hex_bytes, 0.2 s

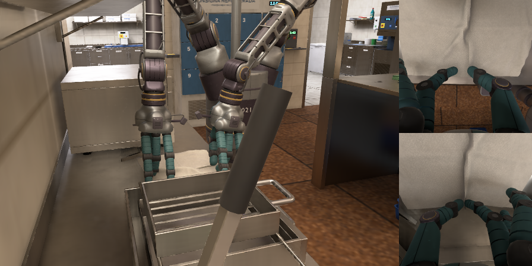R -177 489 1064, -6 99 -9, 33 -7 -94, 0, tips 0 -19 233, 37 124 232, 0 8 235, -37 124 232. L 56 495 1133, -21 98 -3, -31 -4 95, 27, tips 0 20 233, 37 -164 207, 0 -35 234, -37 -164 207. Camera 525, 0 32 95, 100 1 0

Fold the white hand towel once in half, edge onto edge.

800800800800800800FFF800800800800800800800800800800800800800800800800800800E4C8007DE800800800800800800800800800800
